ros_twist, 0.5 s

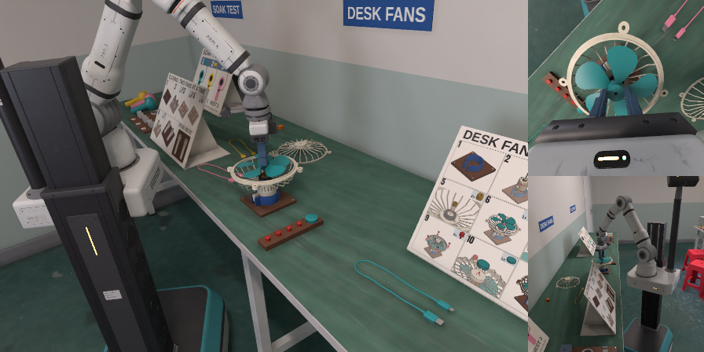R -47 -466 141, 0 0 -100, 100 -5 0, 30. Base. Camera -1034 -479 603, 89 2 -46, -4 -99 -11

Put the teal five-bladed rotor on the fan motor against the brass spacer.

twist: {linear: {x: -0.002, y: -0.001, z: -0.023}, angular: {x: 0.00, y: 0.00, z: 0.00}}
gripper: {position: 0.019}
cmd_vel: {linear: {x: 0.000, y: 0.000}, angular: {z: 0.000}}
